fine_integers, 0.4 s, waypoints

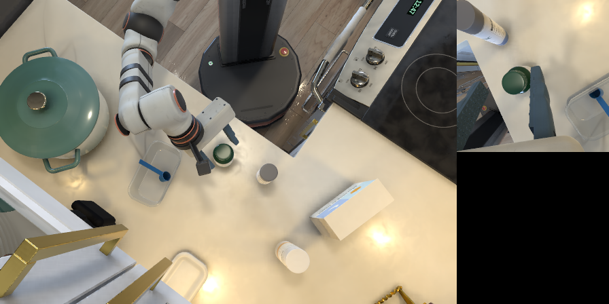R 509 -231 152, 41 29 -87, 59 -81 0, 66. Camera 617 -210 936, -15 3 -99, 16 99 0
50932,-23102,15169,-27478,-8907,-7378,6556

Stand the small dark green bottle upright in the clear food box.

50132,-21580,10598,-27475,-8911,-7369,6558
